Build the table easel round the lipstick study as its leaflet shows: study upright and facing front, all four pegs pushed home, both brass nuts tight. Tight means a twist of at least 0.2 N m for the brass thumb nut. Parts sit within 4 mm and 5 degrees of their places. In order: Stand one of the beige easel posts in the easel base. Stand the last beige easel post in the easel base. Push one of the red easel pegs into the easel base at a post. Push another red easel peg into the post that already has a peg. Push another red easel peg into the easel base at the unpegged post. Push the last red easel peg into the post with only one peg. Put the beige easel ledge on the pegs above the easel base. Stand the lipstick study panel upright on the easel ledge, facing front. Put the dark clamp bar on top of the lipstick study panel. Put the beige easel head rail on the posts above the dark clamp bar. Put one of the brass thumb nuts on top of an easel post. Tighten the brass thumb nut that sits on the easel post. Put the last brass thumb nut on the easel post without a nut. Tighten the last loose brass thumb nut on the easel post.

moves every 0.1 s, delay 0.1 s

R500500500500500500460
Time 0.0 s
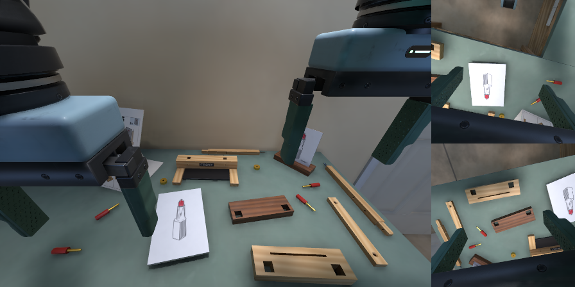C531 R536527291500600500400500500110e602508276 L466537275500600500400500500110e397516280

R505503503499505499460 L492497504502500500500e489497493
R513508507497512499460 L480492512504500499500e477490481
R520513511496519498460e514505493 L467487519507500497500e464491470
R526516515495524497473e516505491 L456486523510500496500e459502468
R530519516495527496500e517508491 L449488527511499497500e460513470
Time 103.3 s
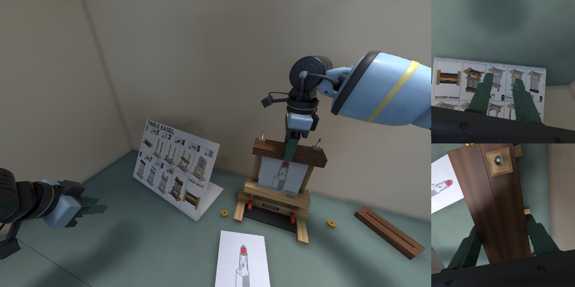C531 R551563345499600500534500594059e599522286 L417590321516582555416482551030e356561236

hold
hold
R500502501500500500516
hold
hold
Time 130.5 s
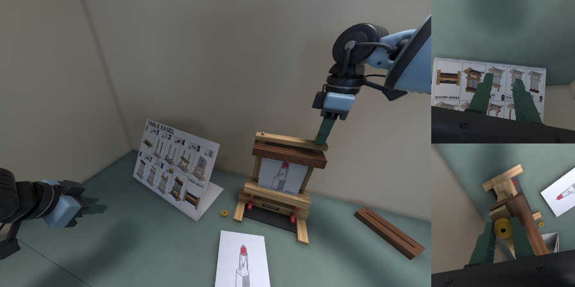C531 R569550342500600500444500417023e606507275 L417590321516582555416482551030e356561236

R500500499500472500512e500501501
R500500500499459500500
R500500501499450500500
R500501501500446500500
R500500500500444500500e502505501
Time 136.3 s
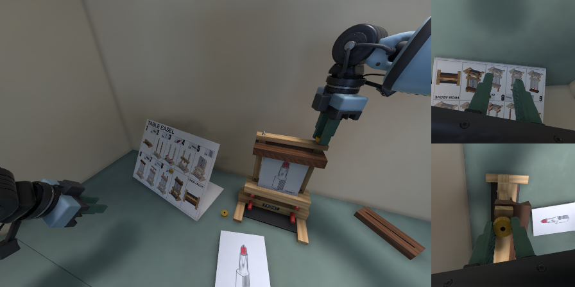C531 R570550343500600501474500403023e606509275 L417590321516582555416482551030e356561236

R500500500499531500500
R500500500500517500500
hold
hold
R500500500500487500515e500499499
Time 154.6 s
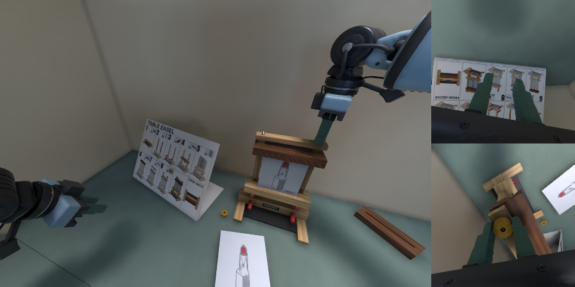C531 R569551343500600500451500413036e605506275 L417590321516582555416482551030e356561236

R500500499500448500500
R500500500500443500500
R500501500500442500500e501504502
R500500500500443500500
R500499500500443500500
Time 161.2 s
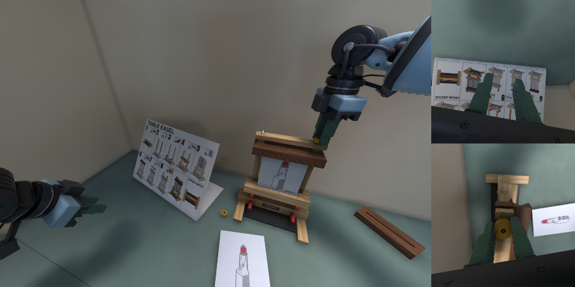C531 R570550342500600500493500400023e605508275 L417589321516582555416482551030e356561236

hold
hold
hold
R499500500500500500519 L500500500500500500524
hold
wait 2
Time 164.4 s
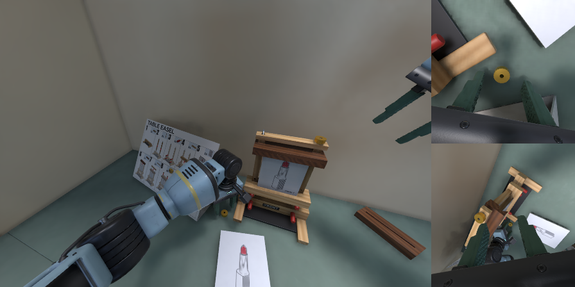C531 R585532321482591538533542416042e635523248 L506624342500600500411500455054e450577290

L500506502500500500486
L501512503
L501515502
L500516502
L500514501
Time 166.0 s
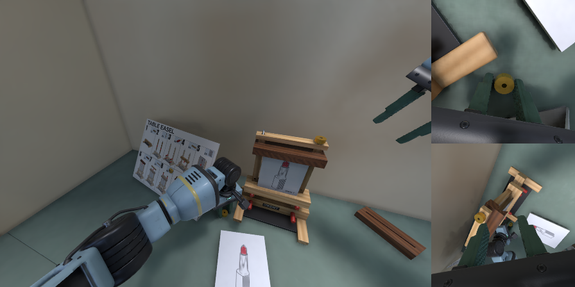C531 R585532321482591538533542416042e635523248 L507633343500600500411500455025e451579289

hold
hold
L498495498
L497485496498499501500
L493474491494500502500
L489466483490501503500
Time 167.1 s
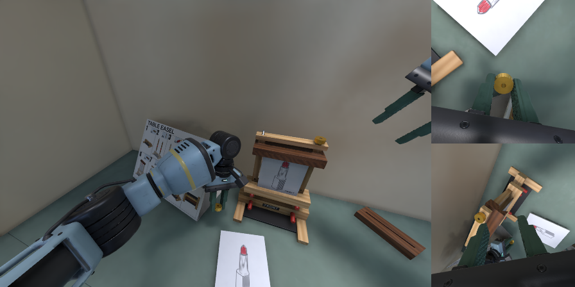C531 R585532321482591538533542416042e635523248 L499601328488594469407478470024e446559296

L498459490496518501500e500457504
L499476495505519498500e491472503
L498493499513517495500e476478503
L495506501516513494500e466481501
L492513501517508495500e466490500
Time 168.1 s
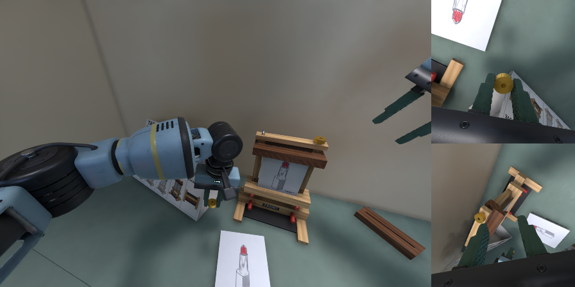C531 R585532321482591538533542416042e635523248 L495595325487599499401487499024e431542298

B500498498
B499494491
B498487481
B496481471
R503501499 B495475464
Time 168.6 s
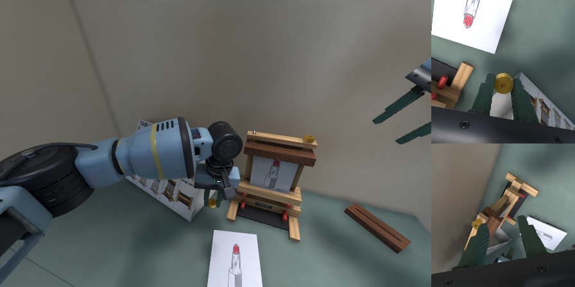C531 R585532321482591538533542416042e635523248 L496595325487599499401487499024e431542298

B495471458
B494468454
B493467452
B493467452
B494469454
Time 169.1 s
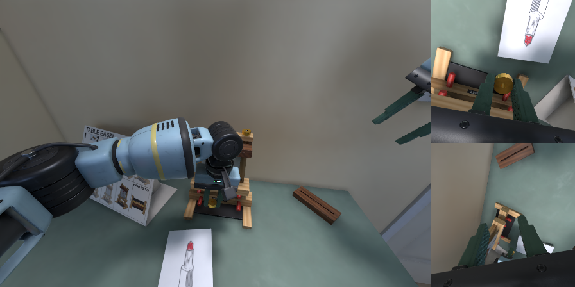C531 R585532321481591538533542416042e635523248 L495595325487599499401487499024e431542298

B495473459
L498500501500500499500 B496477465
B497482473
L499500500 B498488482
B499494492
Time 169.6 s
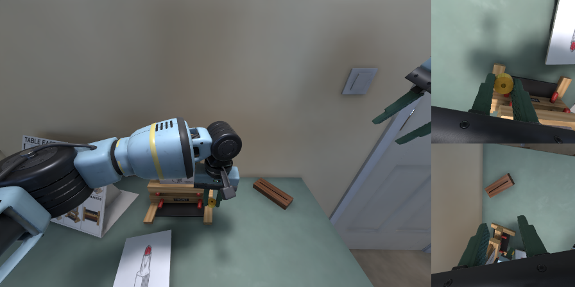C531 R585532321481591538533542416042e634523248 L495594326487599499401487499024e430542298

hold
hold
hold
hold
hold
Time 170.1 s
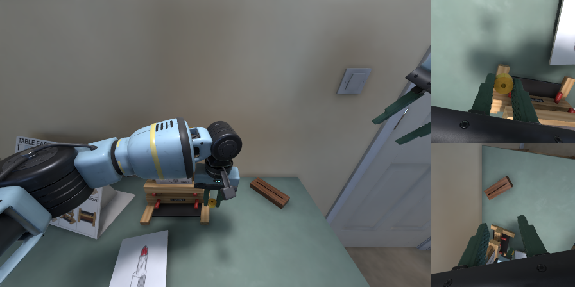C531 R585532321482591538533542416042e635523248 L495595326488599499401488499024e430542298

hold
hold
L497492502506499494500
L494484504513499488500
L490476506518499483500
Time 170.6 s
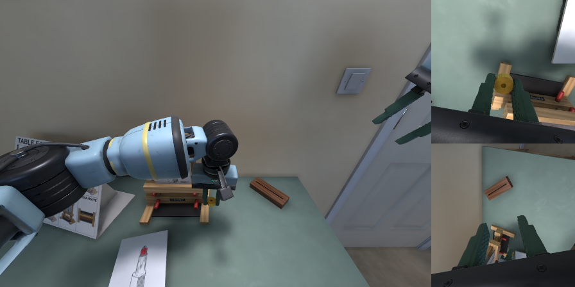C531 R585532321481591538533542416042e635523248 L494591326496600509400496497024e423541297

L489471507521499481500
L487467508524499480500
L484465509526500480500
L481465510527502481500
L480466510528504483500e451507472
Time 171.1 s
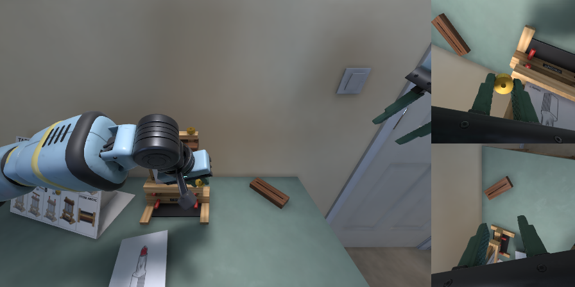C531 R585532321481591538533542416042e635523248 L486573331531579552406533505024e394542287

L481465510529506486500
L482464509530507488500
L482466509531508490500
L482467508532510493500
L481469508531512496500e471513467
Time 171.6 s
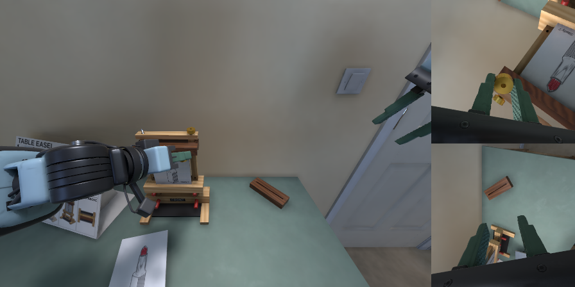C531 R585532321481591538533542416042e635523248 L476554336554531578418539541024e373550270

L480472509531513499500e475509468
L481475510530515503500
L482477509529516506500
L483480508528517508500
L485482507526518511500
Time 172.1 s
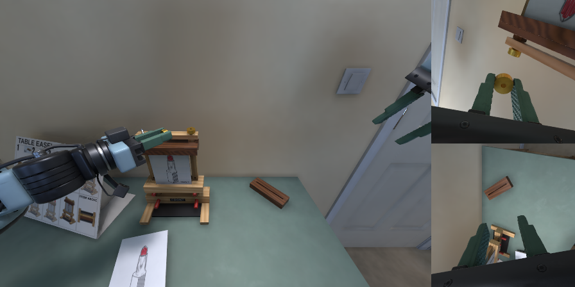C531 R585532321482591538533542416042e635523248 L465540340575494565435500576024e364552257

L485483507524518515500e498476498
L485486507522518518500e502475504
L487491506519519521500
L487492506517519522500
L487494507515518525500
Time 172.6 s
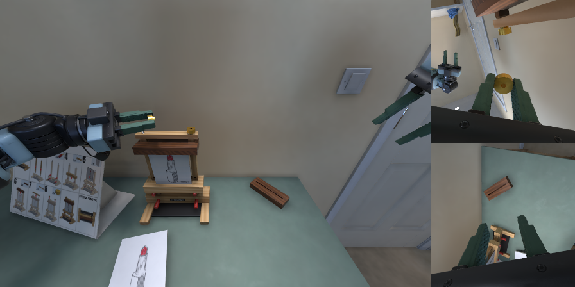C531 R585532321482591538533542416042e635523248 L458533344593501536469454583024e365541258

L487499507513516527500
L487500507510515529500
L488501508508514530500
L490503509506512532500
L491506509504510533500e535464519
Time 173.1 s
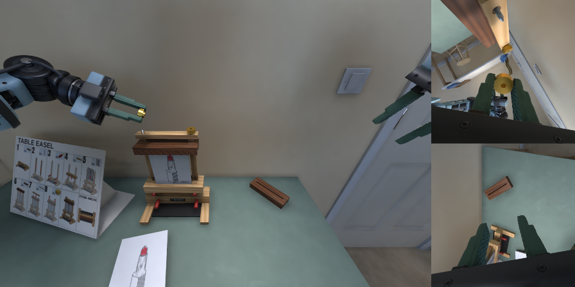C531 R585532321482591538533542416042e635523248 L450533348588547513524435572024e376526269

L492506509502508533500
L492506510500506534500
L492507510498503535500
L493507509497500534500
L494506508497499532500
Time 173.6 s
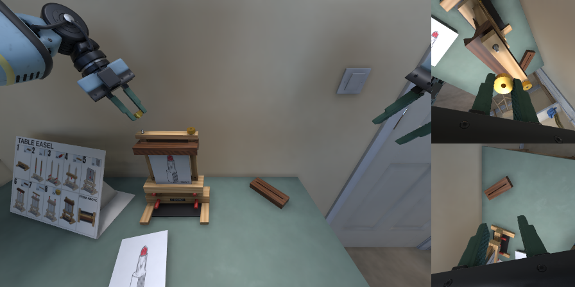C531 R585532321482591538533542416042e635523248 L445536354543590504565466567024e398509279

L495507507497498529500
L497507505497498523500
L499507503498498516500
L500505502499499508500
hold
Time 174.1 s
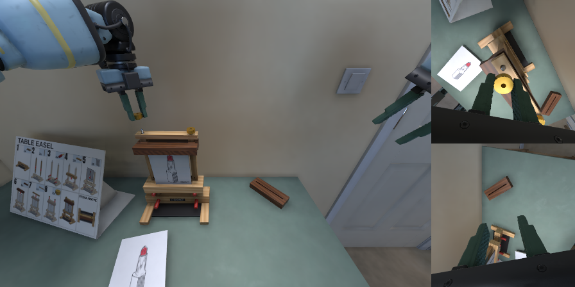C531 R585532321482591538533542416042e635523248 L442539357501600500570500571024e420504285

hold
L501501500500500500500
L501501500
L501503500
L501505500
L500506500
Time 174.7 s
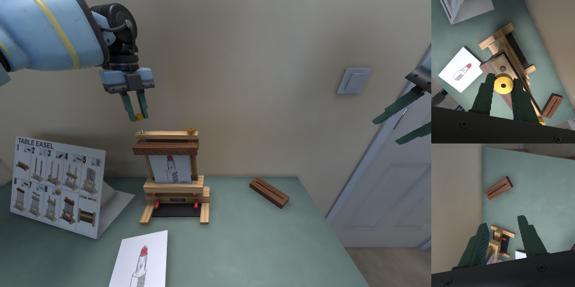C531 R585532321482591538533542416042e635523248 L442540357500600500570500571024e420504285

L500505500
L501505499
L501505500
L501505500500501500500
L501506500
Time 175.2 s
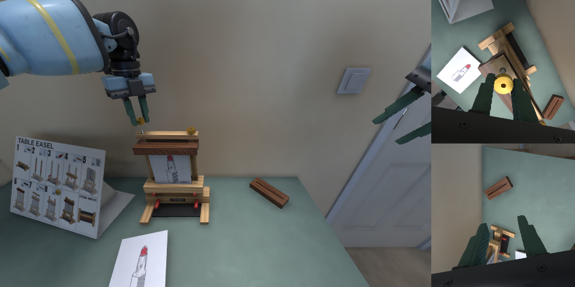C531 R585532321482591538533542416042e635523248 L443544357500600500570500571024e418505286

L501505500
L501505500
L500506500
L500506500
L500505500
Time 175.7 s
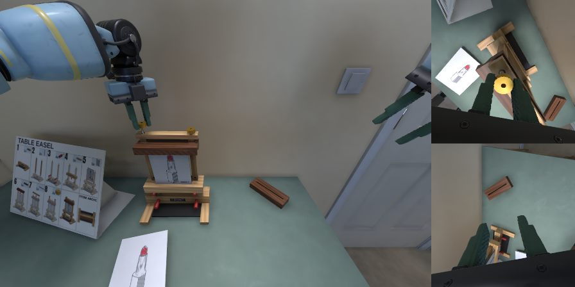C531 R585532321482591538533542416042e635523248 L443547357500600500571500571024e416506286

L500505499
L500500500
hold
hold
hold
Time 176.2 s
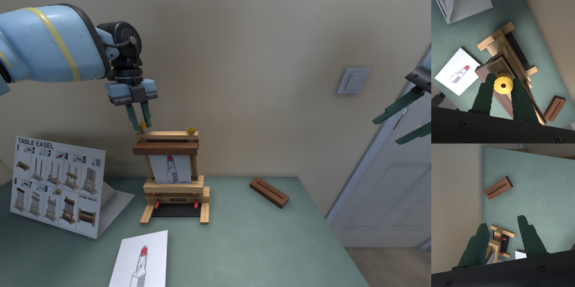C531 R585532321482591538533542416042e635523248 L443547357500600500571500571024e416506286

hold
hold
L499496500
L499491499
L500487499
L500486499
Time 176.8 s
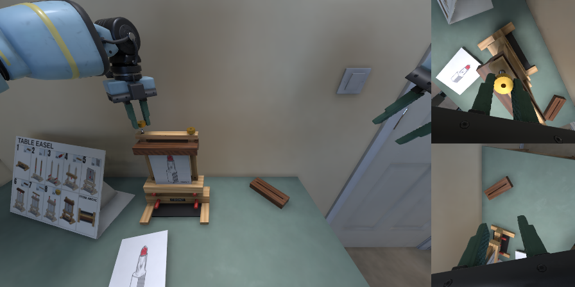C531 R585532321482591538533542416042e635523248 L443544356500600500571500571024e418505285

L499488500
L500491501
L500495500
L500498500
hold
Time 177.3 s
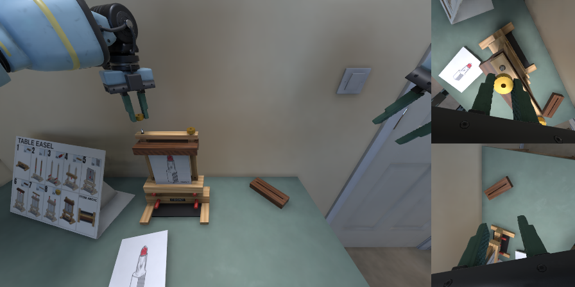C531 R585532321482591538533542416042e635523248 L443540356500600500571500571024e420504285

hold
hold
L500502500
L500505500
L499506500
L499506500
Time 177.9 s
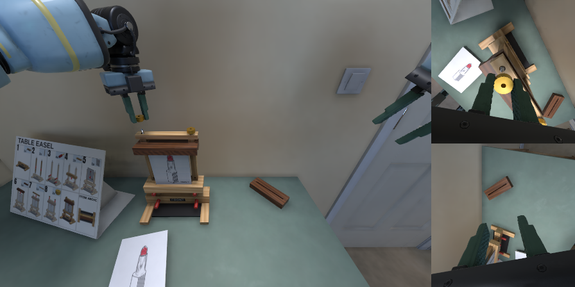C531 R585532321482591538533542416042e635523248 L443542357500600500571500571024e419505285

L500505499
L500505500
L500505500
L500506500
L500505500
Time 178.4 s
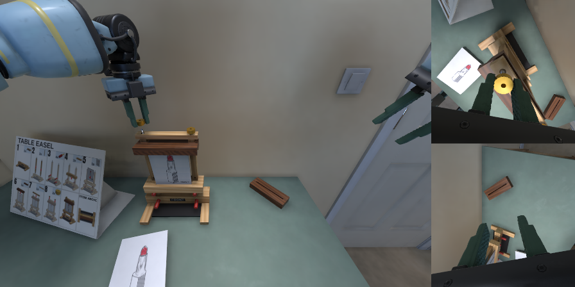C531 R585532321482591538533542416042e635523248 L443544356500600500571500571024e417505285

L500505500500499501500
L500506500
L500506500500500500500
L500505500
L500505500
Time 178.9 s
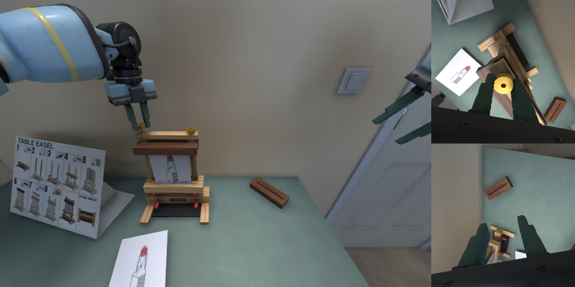C531 R585532321482591538533542416042e635523248 L442547356500600500570500571024e416506285

L501505500
L501505500
L500505500
L500505500
L500500500
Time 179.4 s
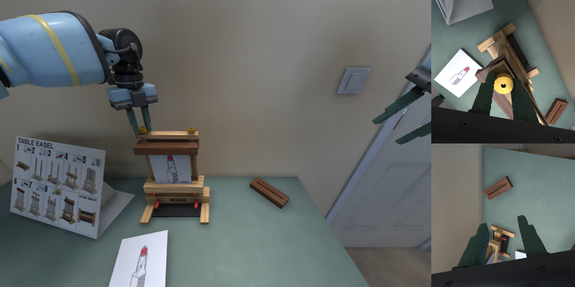C531 R585532321482591538533542416042e635523248 L443550357499600500570500571024e415507286

hold
hold
hold
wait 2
L500499500500512500500
L499499500500525500500
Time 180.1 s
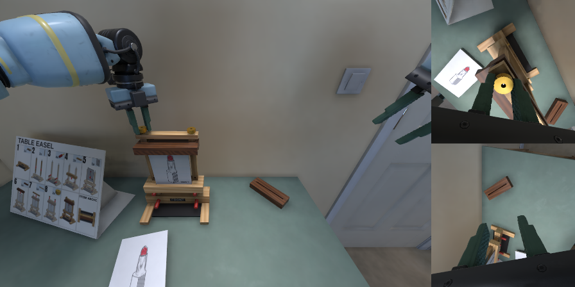C531 R585532321482591538533542416042e635523248 L442550356499600500572500569024e415507286

L499499500500536500500
L499499500500544500500
L499499500500548500500
L500499500500549499500
L500499500500549500500
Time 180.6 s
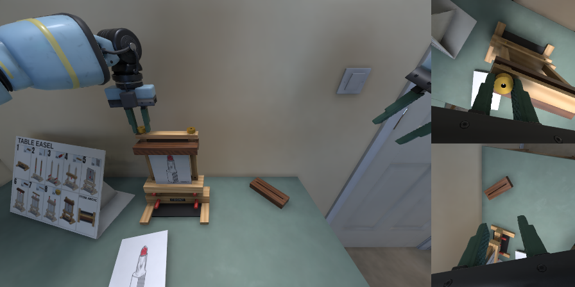C531 R585532321482591538533542416042e635523248 L442550357500600500600500499024e413510287

L500499499500549500500
L500500499500549499500e498501501
L500500500499549499500
L500500500499549500500
L500500500499549500500
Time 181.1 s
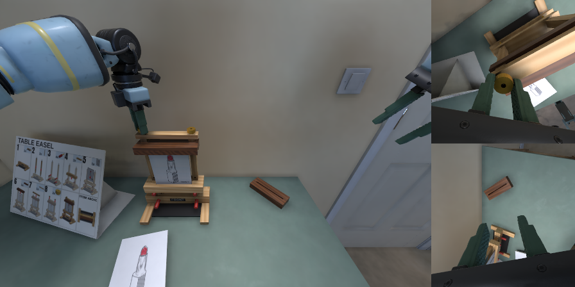C531 R585532321482591538533542416042e635523248 L442550357500600500565500424024e413511287

L500500499499549499500
L500500499499549499500
L500500499499549500500
L500500499499549500500
L500500499499549500500e501499500
